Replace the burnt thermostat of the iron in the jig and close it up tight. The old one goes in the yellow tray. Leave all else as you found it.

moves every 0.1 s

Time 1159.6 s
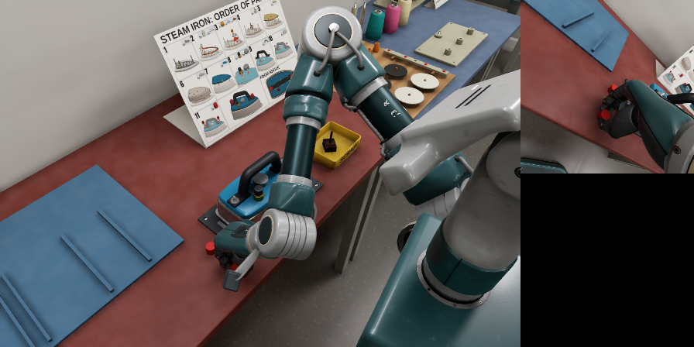C547 R488672349500600499425501566012t515531624i524558625m506557625r491541558l479540553e529581400

R501495499r499501499l500501499
R501490499
R501483499
R500477499r500501499l500501499
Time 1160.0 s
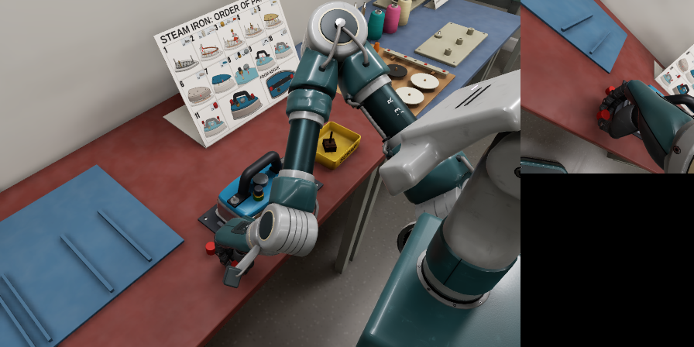C547 R488668349500600499425501566012t515531624i524558625m506557625r490542557l478541552e531579401

R501471500e519481500
R502468502501499500500
R504468507
R505471512500499500500
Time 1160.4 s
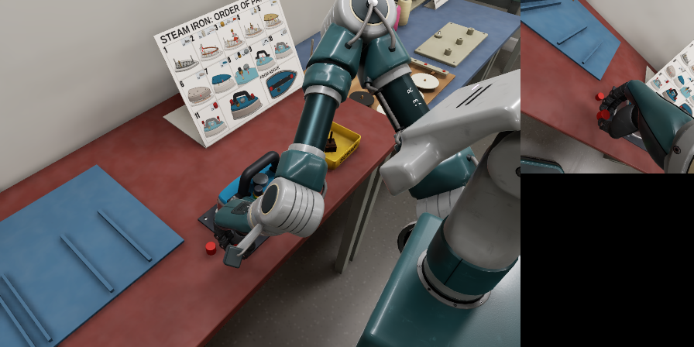C547 R489655351500600500425500566012t515531624i524558625m506557625r490542556l478542551e541571402

R507473516500498500500
R509474518500498500500
R510475519500498500500
R511476519500498500500
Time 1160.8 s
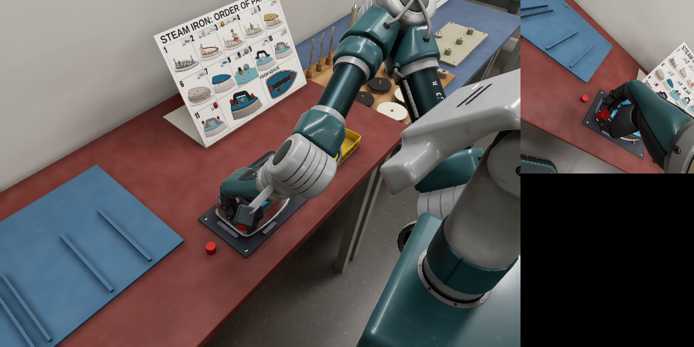C547 R493643359500600500423500564012t516531624i524558625m506557625r490542556l478542551e558571409

R510477520501498500500
R510478521501497500500e539508510
R511481523500497500500
R512485525500497500500
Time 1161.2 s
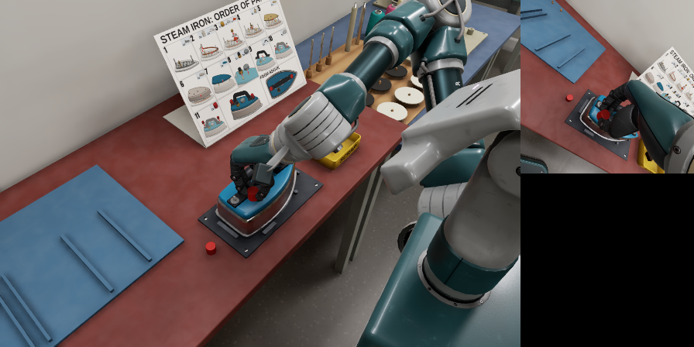C547 R497634369500600500420500560012t516531624i524558625m506557625r490542556l478542551e575574414

R513488527501496500500
R513491528501496500500
R514495529500496500500
R514499530500495500500e538529505
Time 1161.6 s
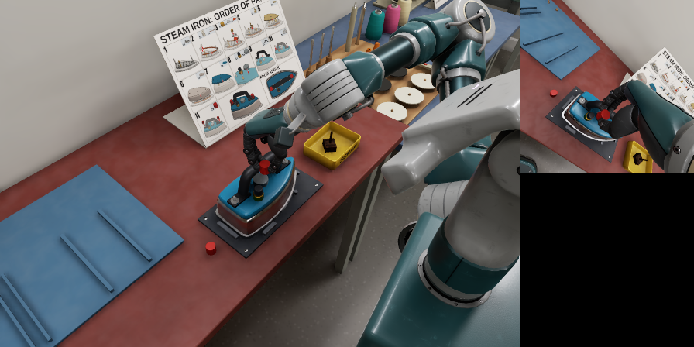C547 R503630382500600500417500555012t516531624i524558625m506557625r490542556l478542551e591585418

R514500530500495500500
R514500529501495500500
R514501529501495499500
R513501529500495500500
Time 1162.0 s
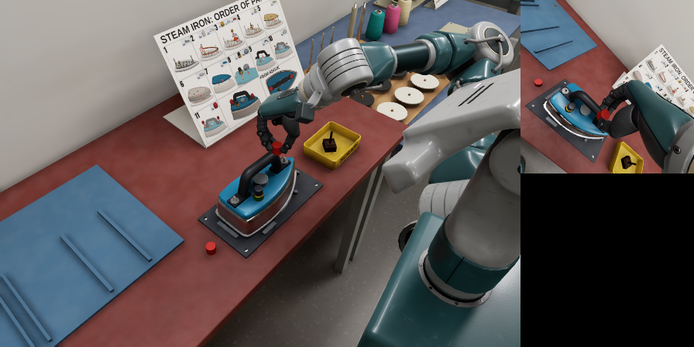C547 R509631396500600500413500549012t516531624i524558625m506557625r490542556l478542551e605598419

R512503529500495500500t499512497r500501500
R511507527501496500500
R508517519501497500500
R504525510
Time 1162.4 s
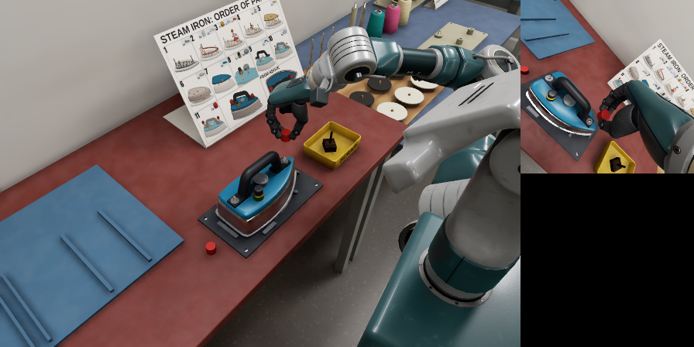C547 R514635407500600500410500543012t514531624i524557625m506557626r490543556l478542551e613608417

R501527503500499500500
R499524499
R500518498
R500512497
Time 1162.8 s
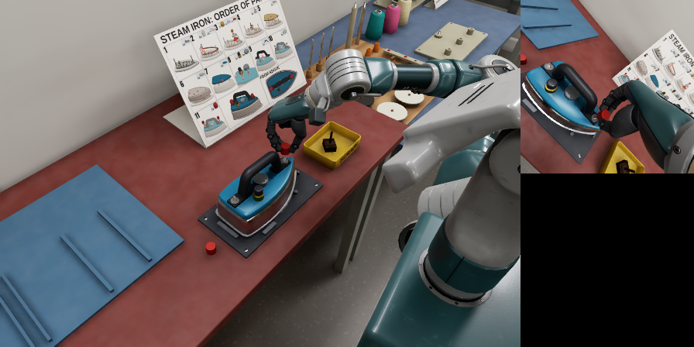C547 R514645408500600500409500542012t514531624i524557625m506557626r490543556l478542551e615613417

R500506497
Rt502513496
hold
hold
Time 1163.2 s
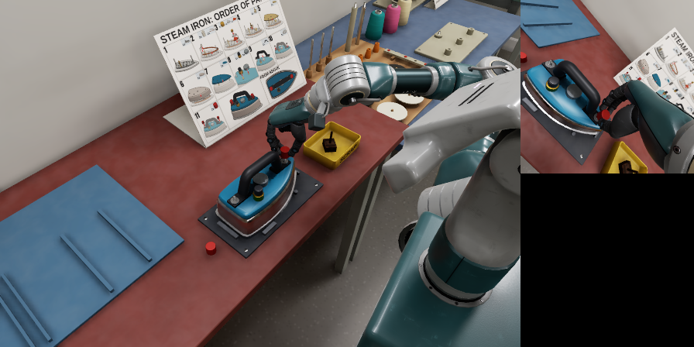C547 R514647408500600500409500542012t515531624i524558625m506557626r490543556l478542551e615613417

hold
R500500499
R499501499
R500502498
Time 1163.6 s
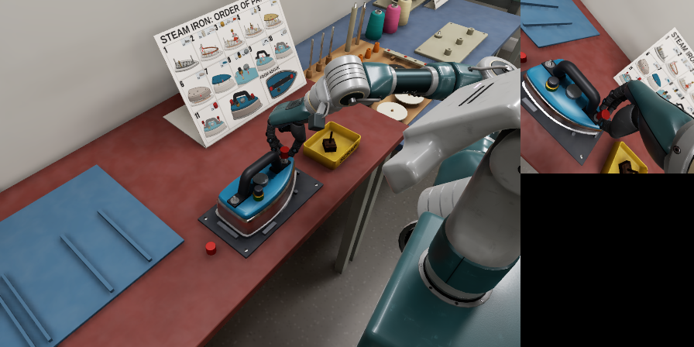C547 R513647408500600500409500542012t515531624i524558625m506557626r490543556l478542551e615613417

R500502498
R500502499
R500502499
R500502498
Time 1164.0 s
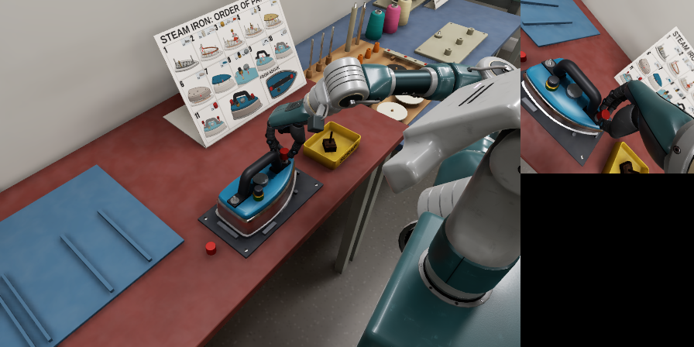C547 R513648408500600500409500542012t515531624i524558625m506557626r490543556l478542551e615613417

R500502498
R500502499
R501502499
R501502498
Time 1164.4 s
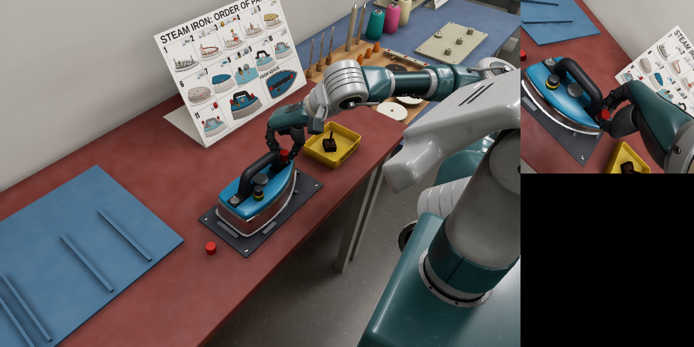C547 R513649408500600500409500542012t515531624i524558625m506557626r490543556l478542551e616614416

R500502498
R500502498
R500502498
R500499499
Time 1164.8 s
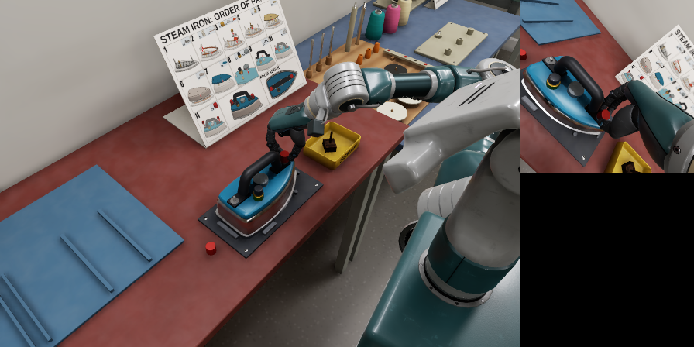C547 R513650408500600500409500542012t515531624i524557625m506557625r490543556l478542551e616614416

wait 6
R500500498
hold
hold
R500500499500508500500
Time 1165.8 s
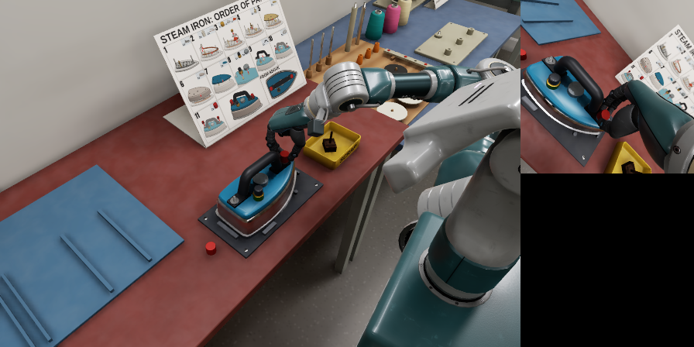C547 R513650408500600500410500544012t515531624i524557625m506557625r490543556l478542551e616614416

R500500499500516500500
R500500499500519499500
R500500499500519499500
R500500499500519500500
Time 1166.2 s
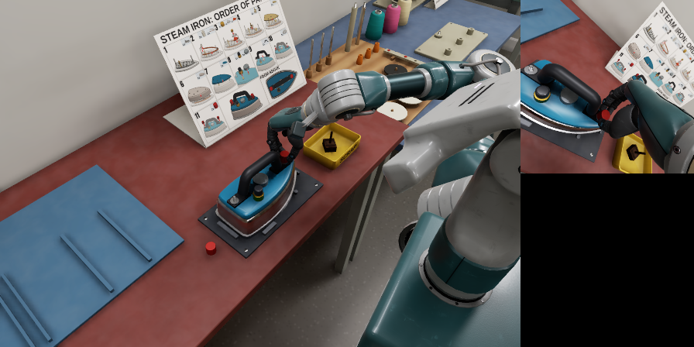C547 R513650408500600500426500567012t515530624i524557625m506557625r490543556l478542551e611610418

R500500499500519500500
R500500499501519500500
R500500499501519500500
R500500499500519500500e482485503
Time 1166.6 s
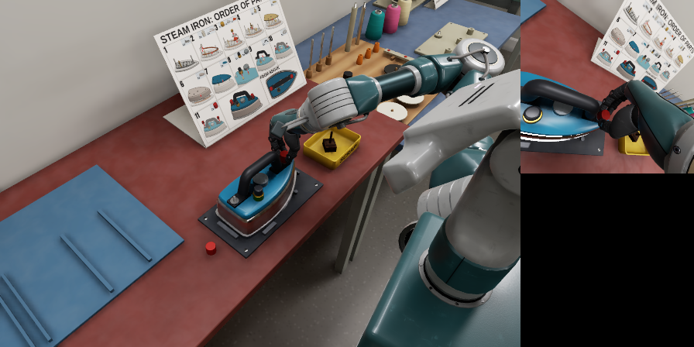C547 R514650408499600500448499585012t515530624i524557625m506557625r490543556l478542551e604605421

R500500499500519499500
R500500499500519499500
R501500499500519500500
R501500498500519500500
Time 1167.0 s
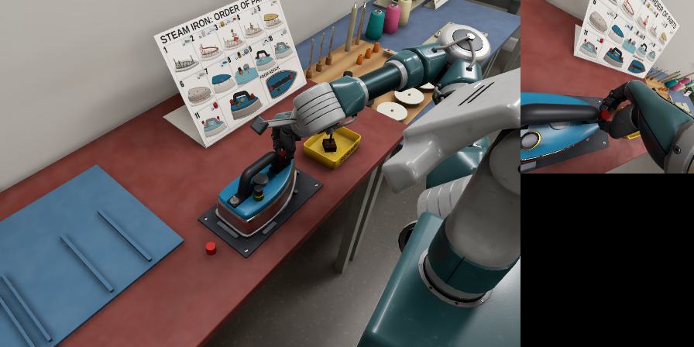C547 R514650408500600500474500597012t515530624i524557625m506557625r490543556l478542551e595599422

R500500498500519500500i498494498m500495498
R500500498500519499500
R500499498500518499500
R500500498500511500500
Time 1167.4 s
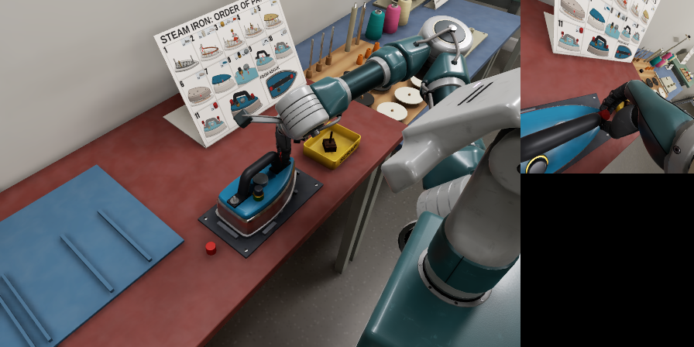C547 R514650408500600500500500600012t514531624i523557625m506558626r490543556l478542551e586595422

R500500499500504500500
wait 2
Rt501507499i499497499m500497499
Rt500499500i500500501m500499500
Ri500501500m500501500
Rt500499500i500502500m500502500
R501500498t500499500i500502500m500503500
